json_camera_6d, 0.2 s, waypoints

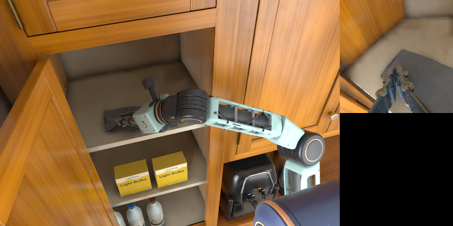R -143 20 747, -69 12 71, 55 -56 63, 3. Camera 2070, -7 -77 -64
{"arm": {"position": [-0.143, 0.020, 0.747], "rotation": [-0.470, -0.822, -0.320, 0.546, -0.556, 0.627], "gripper": 0.003}}

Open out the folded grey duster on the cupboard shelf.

{"arm": {"position": [-0.143, 0.017, 0.746], "rotation": [-0.469, -0.823, -0.321, 0.547, -0.556, 0.625], "gripper": 0.006}}
